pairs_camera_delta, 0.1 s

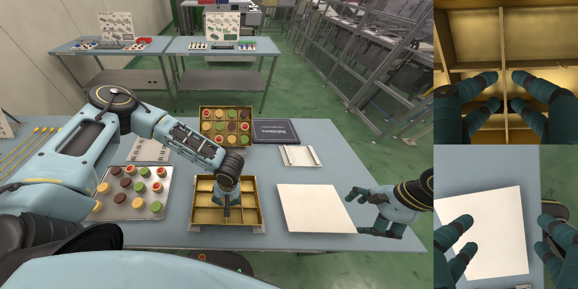R 425 205 422, 0 64 77, -17 75 -63, 70, tips 19 -43 131, 19 43 131, -19 43 131, -19 -43 131. L 33 204 544, 0 64 77, -100 -5 4, 14, tips 19 14 131, 19 -16 131, -19 -14 131, -19 14 131. Base. Head 15 50. Camera 1428, 0 -64 -77

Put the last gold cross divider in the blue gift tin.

R: position x=+0 y=+0 z=+0 rotation rx=+0.0 ry=+0.1 rz=+0.0 grip=-1 thumb thumb_x=+0 thumb_y=+0 thumb_z=-1 index index_x=+0 index_y=+0 index_z=+0 middle middle_x=+0 middle_y=+0 middle_z=+0 ring ring_x=+0 ring_y=+0 ring_z=+0 | L: position x=+0 y=-1 z=+0 grip=+1 thumb thumb_x=+0 thumb_y=+1 thumb_z=+0 index index_x=+0 index_y=+1 index_z=+0 middle middle_x=+0 middle_y=-1 middle_z=+0 ring ring_x=+0 ring_y=+1 ring_z=+0 | base forward=+0 left=+0 turn_left=+0.0
